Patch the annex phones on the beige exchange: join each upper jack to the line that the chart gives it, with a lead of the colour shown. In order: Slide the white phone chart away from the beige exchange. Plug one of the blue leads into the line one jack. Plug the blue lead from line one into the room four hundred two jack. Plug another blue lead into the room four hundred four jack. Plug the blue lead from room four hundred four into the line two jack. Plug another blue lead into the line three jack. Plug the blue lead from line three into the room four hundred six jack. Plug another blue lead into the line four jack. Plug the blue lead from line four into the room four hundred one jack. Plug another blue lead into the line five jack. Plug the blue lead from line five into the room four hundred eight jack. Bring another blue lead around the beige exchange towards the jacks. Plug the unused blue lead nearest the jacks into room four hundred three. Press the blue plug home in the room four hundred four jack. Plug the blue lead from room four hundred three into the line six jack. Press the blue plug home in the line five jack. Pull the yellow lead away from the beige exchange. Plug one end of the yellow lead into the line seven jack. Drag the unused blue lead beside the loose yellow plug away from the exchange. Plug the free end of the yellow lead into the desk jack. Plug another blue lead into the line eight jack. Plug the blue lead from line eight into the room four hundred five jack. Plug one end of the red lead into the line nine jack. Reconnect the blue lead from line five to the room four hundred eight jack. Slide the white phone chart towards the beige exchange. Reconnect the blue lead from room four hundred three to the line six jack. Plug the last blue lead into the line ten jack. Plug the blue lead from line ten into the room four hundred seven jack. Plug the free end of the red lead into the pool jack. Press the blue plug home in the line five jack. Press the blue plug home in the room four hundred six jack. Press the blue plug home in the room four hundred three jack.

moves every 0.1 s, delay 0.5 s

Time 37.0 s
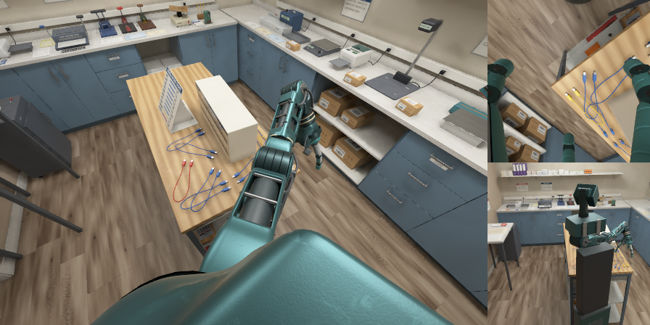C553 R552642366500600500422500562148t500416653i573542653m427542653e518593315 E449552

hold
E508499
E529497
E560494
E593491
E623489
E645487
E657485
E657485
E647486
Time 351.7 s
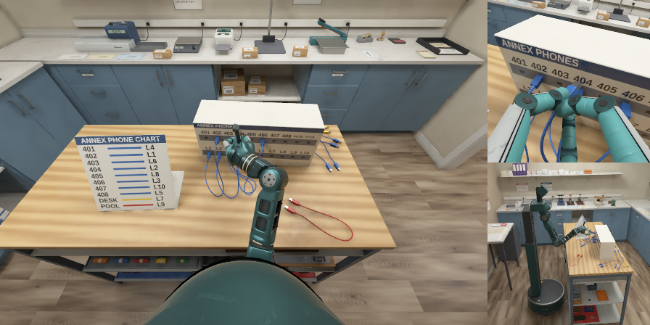C551 R492623375476534591591540508009t500492652i491495633m484509655e509647271 E500550

R467503502499491515500
R466504502499492513500
R474514506499494508500
R487524511500497504500
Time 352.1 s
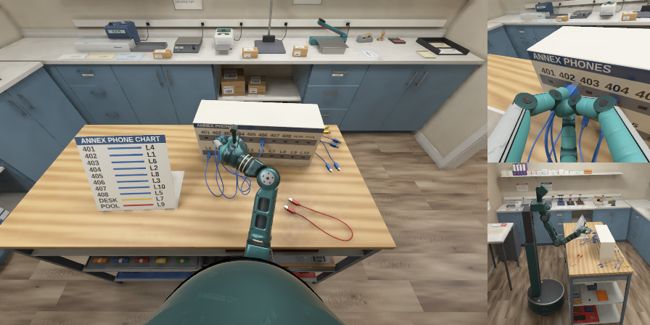C551 R481623376458528586579558520009t500492652i491495633m484509655e508647271 E500550

R496524511
R500517508
R501508504
hold
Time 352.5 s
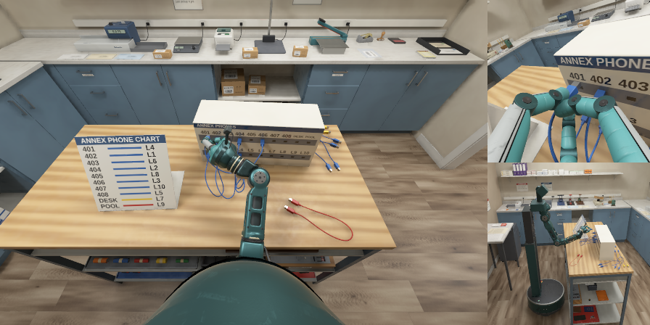C551 R467625376443519580562574527009t500492652i491495633m484509655e505647273 E500550

hold
hold
R501500503498500499500
R502501506497500498500
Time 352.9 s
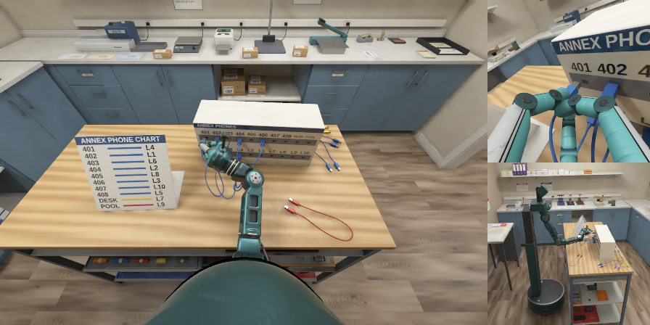C551 R463633380440517578559576529009t500492652i491495633m484509655e504646275 E500550

R502500506497500498500
hold
hold
hold
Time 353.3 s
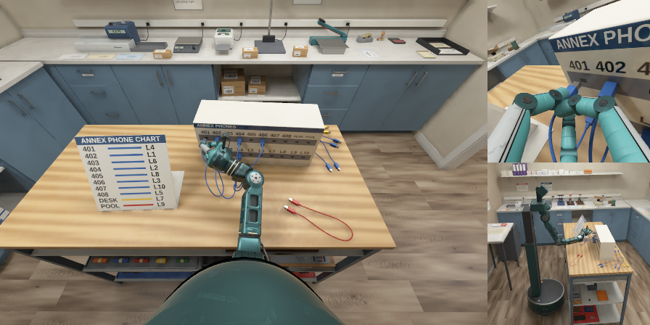C551 R463634381440517578559576529009t500492652i491495633m484509655e505646275 E500550

R501501500501500500500
R501502501502499500500
R501501502
R500500503
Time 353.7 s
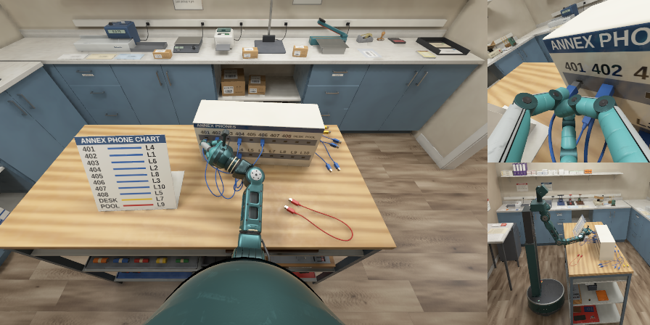C551 R464634382440521577560575526009t500492652i491495633m484509655e505645277 E500550

R500500503
R500500503
R500500504
R500501505t500500501
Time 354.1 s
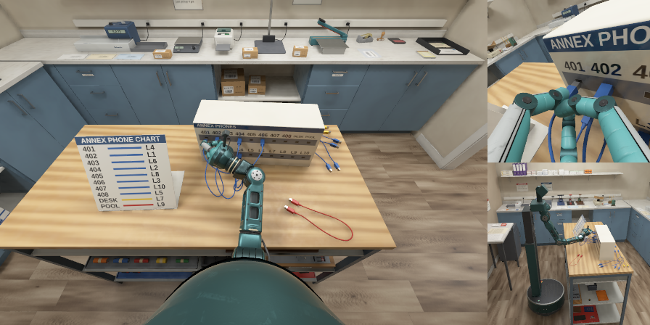C551 R464635383440520577560575528009t500492652i491495633m484509655e505645277 E500550

R500501505t500500502
R500501505
R500500505t500503500
Rt500505498
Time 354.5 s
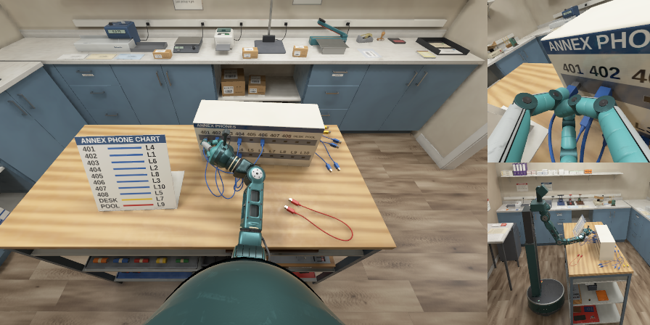C551 R464634384439519577560575528009t500492652i491495633m484509655e505644279 E500550

Rt500508496
hold
hold
R500501501
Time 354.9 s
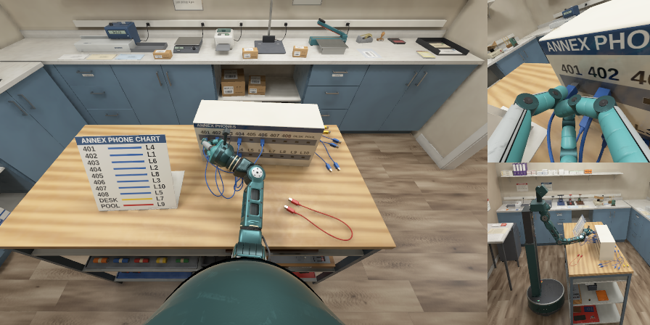C551 R464635385439520577560575528010t500489654i491495633m484509655e505644281 E500550

R500501499
hold
R499500499
hold
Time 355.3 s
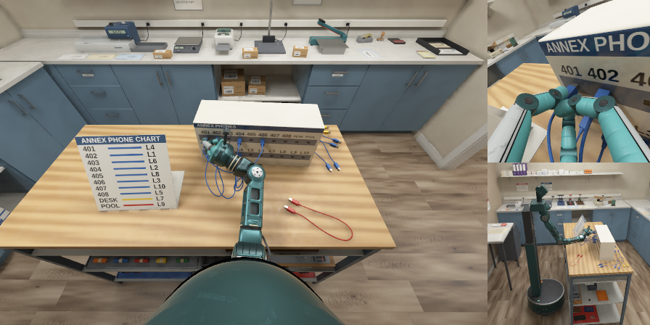C551 R464635385439520577560575528009t500490654i491495633m484509655e505643281 E500550

hold
Rt500493500m494504500
Rt500488499m489506500
R500500499t500488498m490506499
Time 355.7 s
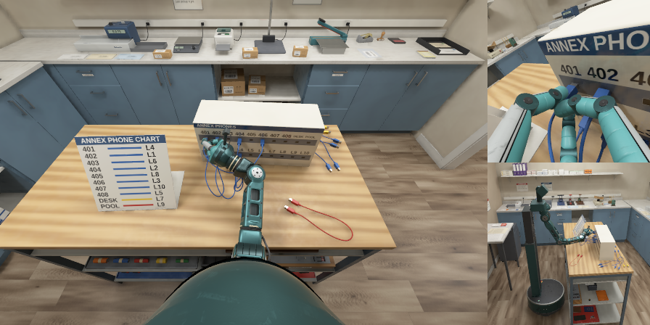C551 R464635385439519577560575528009t500490654i491495633m484509655e505644280 E500550

Rt500494500m494503500
Rt500503500m501500499
Rt500507500m503498499
hold
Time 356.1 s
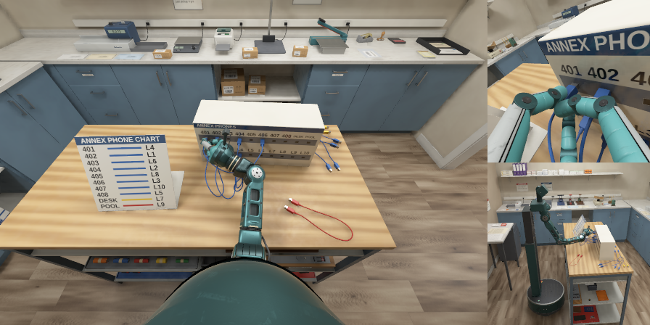C551 R464635385439520577560575528013t500487654i491495633m482510654e505644279 E500550

Rt500504500
hold
hold
Rm500500499
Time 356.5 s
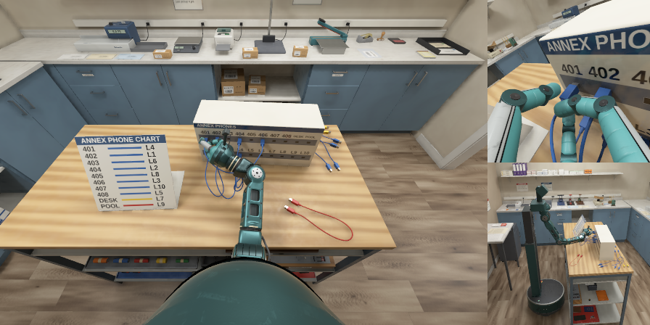C551 R464635384439520577560575528022t500481653i491495633m476514654e505644280 E500550

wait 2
R499501498500500498500
R498501495500500497500
R496502493500500496500
R496502494500500495500
R497502496500500496500
hold
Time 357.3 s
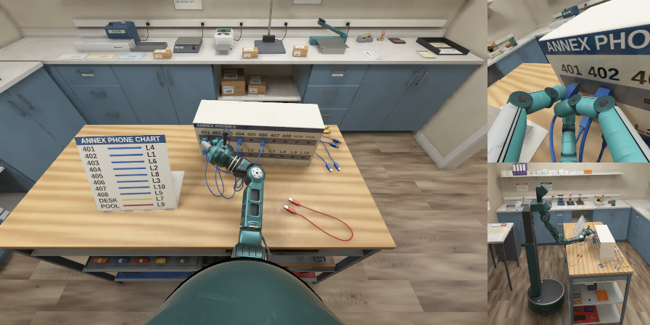C551 R464635384439520577560575528017t500486653i491495633m478513652e505644279 E500550

hold
hold
hold
hold
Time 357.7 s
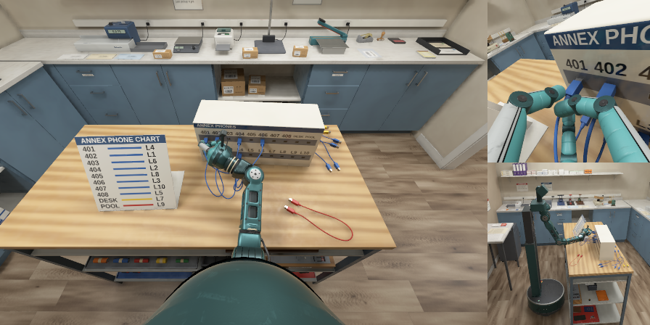C551 R463636382441523577564571528017t500486653i491495633m478513652e505645278 E500550

hold
hold
hold
hold
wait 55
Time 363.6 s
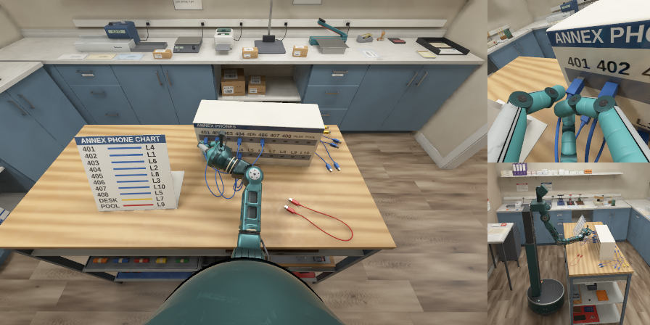C551 R463636382441524577565570528017t500486653i491495633m478513652e504645277 E500550

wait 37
R501500500
R502500500
hold
hold
hold
hold
hold
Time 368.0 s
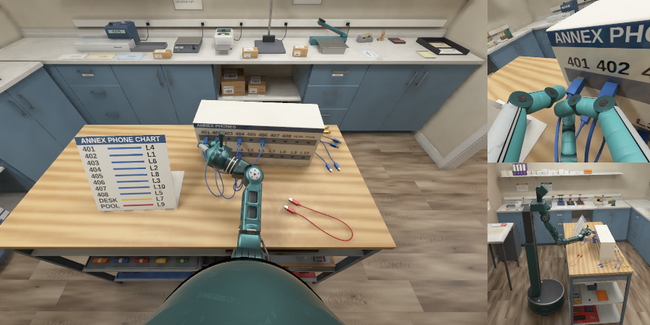C551 R463636382441524577565570528017t500486653i491495633m478513652e505645277 E500550

hold
Rt500506500m509495501
Rm511493499
Rm513493497
Rt500503499m514492495
Rt500504498m514492493
Rt500505497m515491492
